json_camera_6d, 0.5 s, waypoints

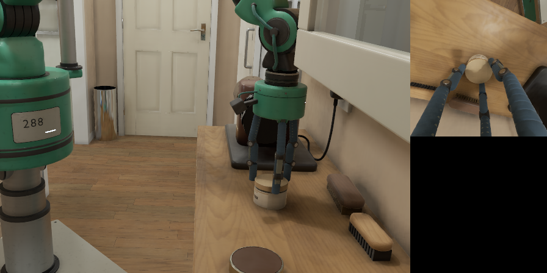R 138 87 872, -4 95 31, -89 -18 43, 67. Camera 397, 4 -95 -30
{"arm": {"position": [0.138, 0.087, 0.872], "rotation": [-0.460, 0.254, -0.851, -0.887, -0.175, 0.428], "gripper": 0.067}}

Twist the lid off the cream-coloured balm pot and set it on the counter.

{"arm": {"position": [0.137, 0.081, 0.870], "rotation": [0.157, 0.307, -0.939, -0.987, 0.008, -0.163], "gripper": 0.057}}
